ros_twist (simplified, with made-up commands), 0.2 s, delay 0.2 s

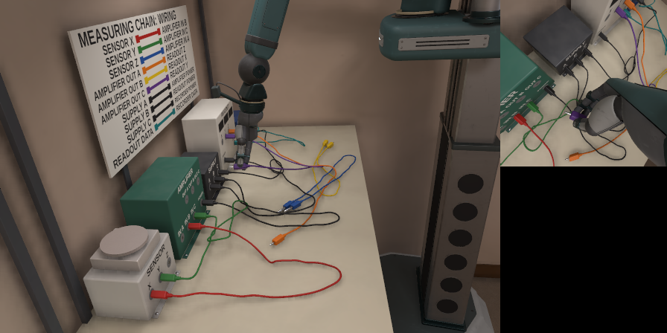R 476 347 151, 1 67 -74, 20 -73 -66, 9, tips 14 36 124, 24 58 126, 6 61 125. Base. Camera 153 1159 567, 31 -84 -44, -95 -30 -9

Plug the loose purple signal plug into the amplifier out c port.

twist: {linear: {x: 0.098, y: 0.026, z: -0.066}, angular: {x: -0.02, y: 0.10, z: -0.37}}
gripper: {position: 0.000}
thumb: {thumb_x: 0.000, thumb_y: 0.000, thumb_z: 0.000}
index: {index_x: 0.000, index_y: 0.000, index_z: 0.000}
middle: {middle_x: 0.000, middle_y: 0.000, middle_z: 0.000}
cmd_vel: {linear: {x: 0.000, y: 0.000}, angular: {z: 0.00}}
